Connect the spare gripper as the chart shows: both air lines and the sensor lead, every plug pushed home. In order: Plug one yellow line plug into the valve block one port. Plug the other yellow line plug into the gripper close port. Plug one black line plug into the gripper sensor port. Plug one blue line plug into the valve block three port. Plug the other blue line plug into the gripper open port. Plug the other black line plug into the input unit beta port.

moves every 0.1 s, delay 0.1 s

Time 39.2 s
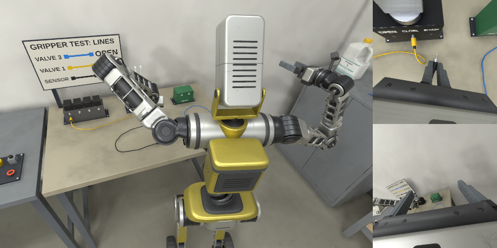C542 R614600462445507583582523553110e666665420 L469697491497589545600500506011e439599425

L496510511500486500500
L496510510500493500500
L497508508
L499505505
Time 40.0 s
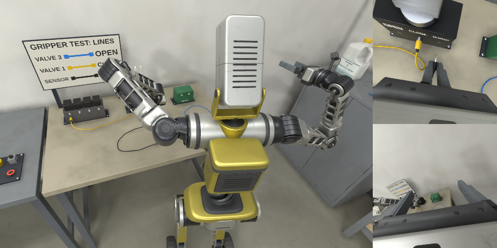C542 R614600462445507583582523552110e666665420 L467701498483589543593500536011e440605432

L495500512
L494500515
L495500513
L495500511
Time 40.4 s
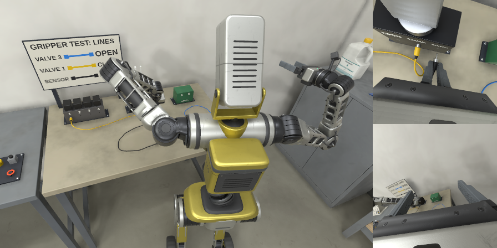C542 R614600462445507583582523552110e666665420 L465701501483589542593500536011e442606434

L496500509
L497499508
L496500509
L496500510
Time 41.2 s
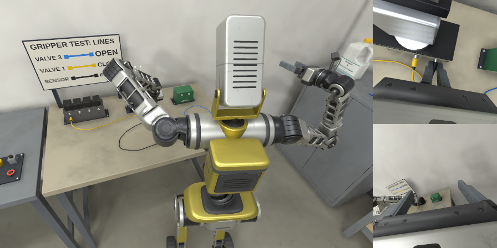C542 R614600462445507583582523553110e666665420 L463701508484590541593500536011e443607436

hold
L498500506
L498500504
L499500502
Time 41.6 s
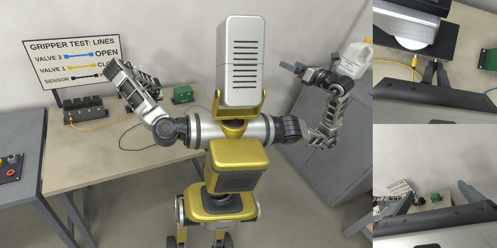C542 R614600462445507583582523553110e666665420 L463701508484590541593500536011e443607436

L500500500
hold
L501500499
hold
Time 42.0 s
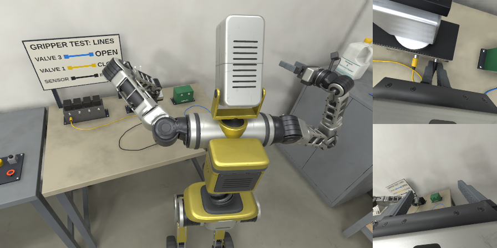C542 R614600463445507583582523552110e666665420 L463701507484589542593500536011e443607436

hold
L501499499500500500518
hold
hold
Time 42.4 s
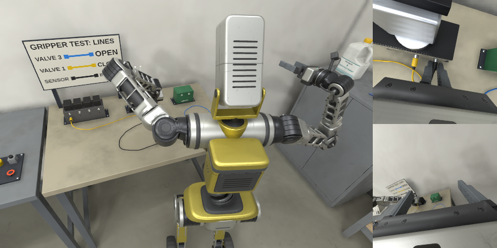C542 R614600463445507583582523552110e666665420 L463701507484589542593500536028e443607436

hold
L500498499
L501493497
L501484493500501500500
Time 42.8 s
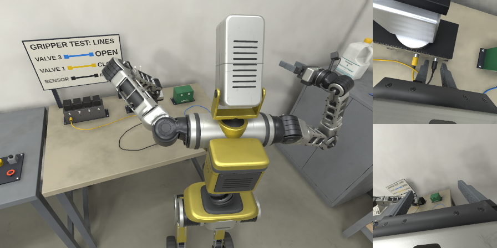C542 R614600463445507583582523552110e666665420 L463700507484589542593500536029e443607436

L502476487500502500500
L498474477500506500500
L491477466500514500500
L486481458499519500500
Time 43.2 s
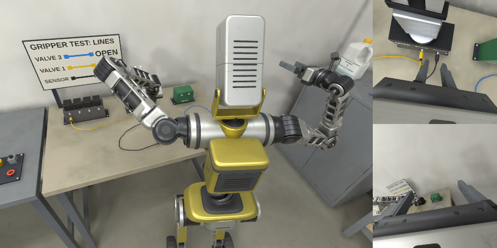C542 R614600463445507583582523553110e666665420 L463690499487589544596500529029e439601427

L484485454499522500500
L486489458500521500500
L493494472500515500500
L497497484499510500500
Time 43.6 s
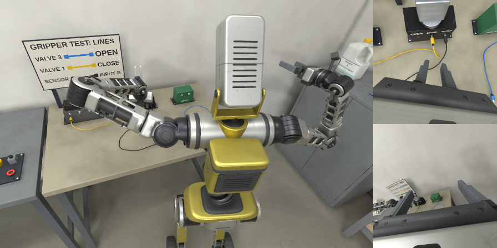C542 R614600462445507583582523553110e666665420 L456684481501589546600500499029e424606400

L498498489499507501500
L498498488500506500500e493521481
L498497488500507500500e492531480
L497497489499507500500e494527482
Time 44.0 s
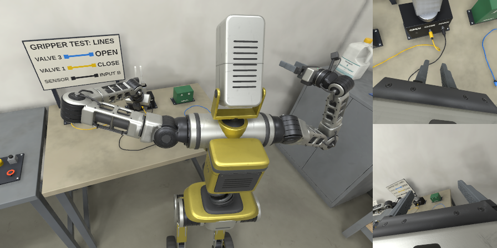C542 R614600462445507583582523553110e666665420 L456683475506589546599500488029e420614390

L498498488499508500500e498514484
L505497483500515500500e503487482
L510495477500523500500
L515495478500527501500
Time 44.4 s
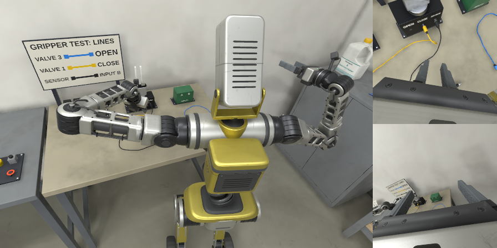C542 R614600463445507583582523553110e666665420 L457681469515589543595500468029e419619382

L523497483500528500500
L527500491499525500500
L527502498499521500500
L526503501499519500500
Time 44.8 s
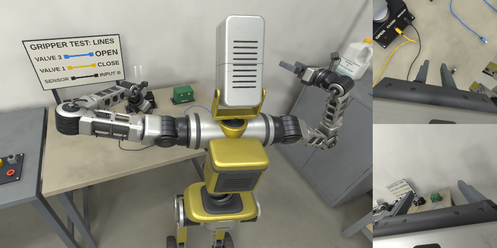C542 R614600462445507583582523552110e666665420 L465680462528589535578500437029e419617379

L525503502500517500500e497579521
L527504504500517500500e507576531
L532503507500518501500
L535504509500518501500
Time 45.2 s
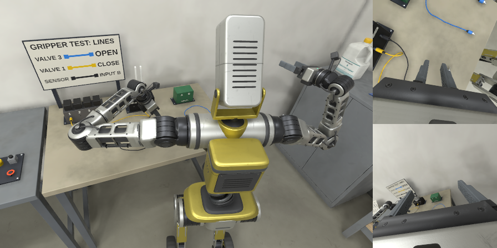C542 R614600462445507583582523553110e666665420 L479682464538589524554500416029e419647390

L542506510500522500500
L552507512500528500500
L557507513500531501500
L558507514500531501500
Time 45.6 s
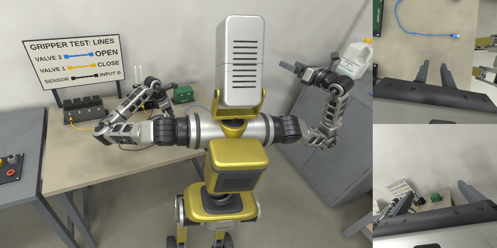C542 R614600462445507583582523552110e666665420 L499684468543590509520500402029e430665412

L557507513500531500500
L557507513500532500500e545498549
L556507513500531500500e547491546
L556507514501531500500e549487541
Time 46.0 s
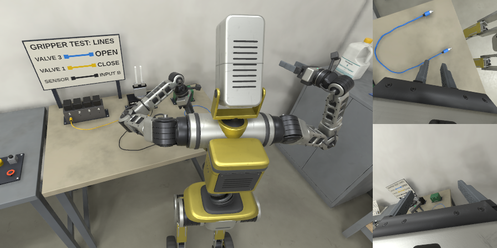C542 R614600462445507583582523552110e666665420 L521687473542590490477500403029e450669436

L556507514501531500500e552481538
L555507515501531500500
L554508515501530500500
L552508514501529499500
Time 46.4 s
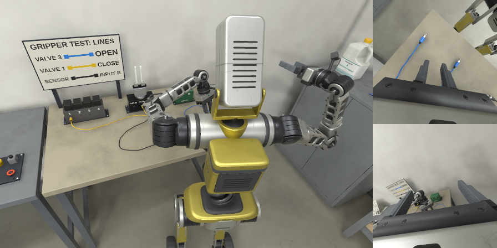C542 R614600463445507583582523552110e666665420 L549691480529591470430499429029e474661453

L543512509501524499500
L532516504501516500500
L518517499501508499500
L508515497
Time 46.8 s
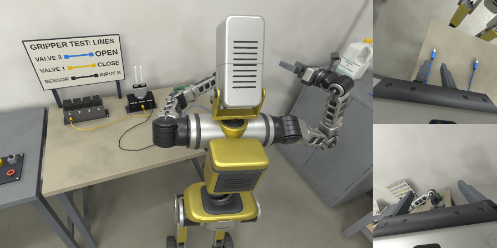C542 R614600462445507583582523552110e666665420 L566696483518591463411499455029e500654457

L503510497500500499500
L501504499500500500500
L500501500
hold
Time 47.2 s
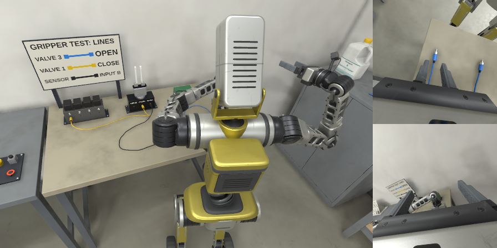C542 R614600462445507583582523552110e666665420 L567700482518591463410500456029e502656456

hold
L501503499
L502507497
L503513493
L504517491500501500500
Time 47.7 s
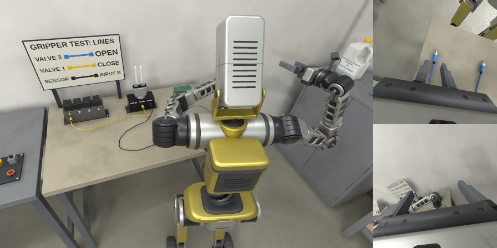C542 R614600462445507583582523552110e666665420 L568702481518591463410500456029e502657456

L505518491
L505516493
L503513495
L501508497
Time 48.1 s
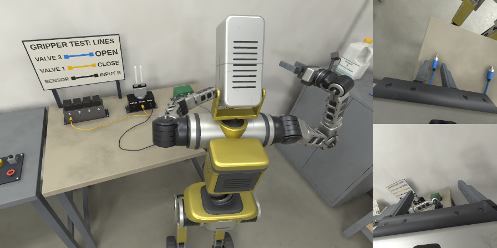C542 R614600462445507583582523552110e666665420 L569710478518591462410500457029e502661454

L501504498
hold
hold
L500500500500500500470
hold
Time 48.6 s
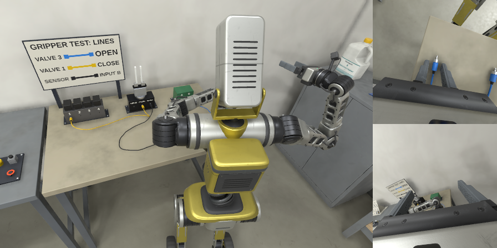C542 R614600462445507583582523552110e666665420 L570711477518591463410500457029e502662454

hold
hold
hold
hold
L498495500
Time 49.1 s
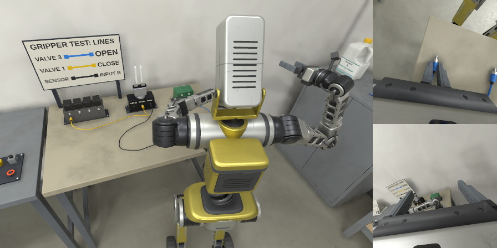C542 R614600462445507583582523552110e666665420 L570711477518591463410500457011e502662454

L495489500
L492482500
L488476499500498500500
L479477498500494500500
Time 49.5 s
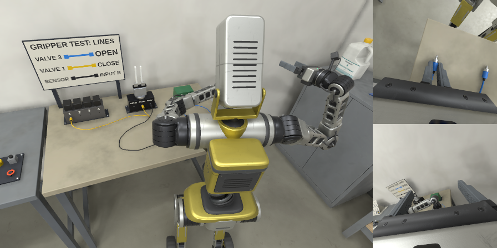C542 R614600462445507583582523552110e666665420 L567705477518591463410500456011e500661455

L471482497500489500500
L462488497499482499500e453512491
L456494496499477499500
L451498496500474499500
